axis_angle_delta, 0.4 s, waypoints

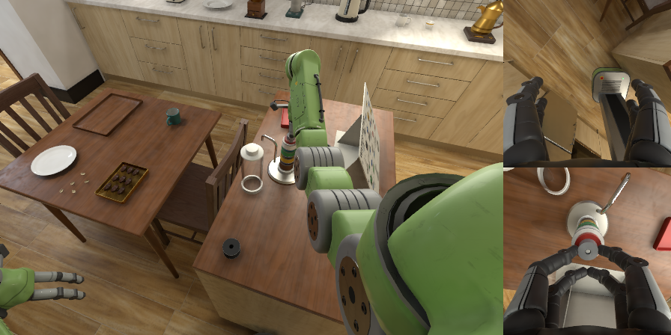R 599 -481 203, -4 -6 -100, 84 -54 0, 24, tips 19 -18 147, 18 22 147, -18 6 143, -18 -7 143. L 416 307 202, 0 0 -100, 0 -100 0, 126, tips 18 74 147, 18 -74 147, -18 -74 147, -18 74 147. Base. Head -28 50. Camera 102 -38 799, 57 -30 -77, -47 -88 0

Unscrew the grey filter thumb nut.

right position: 1.5 -0.2 0.0; rotation: 0.00 0.00 1.00 52.1; gripper: 1.0; thumb: 0.0 1.2 -0.4; index: 0.0 -1.6 -0.5; middle: 0.0 -0.3 -0.1; ring: 0.0 0.3 -0.1
left position: 0.0 0.1 0.0; rotation: -0.62 -0.78 0.00 0.1
base: 0.1 0.0 0.0
head: 0.1 0.0
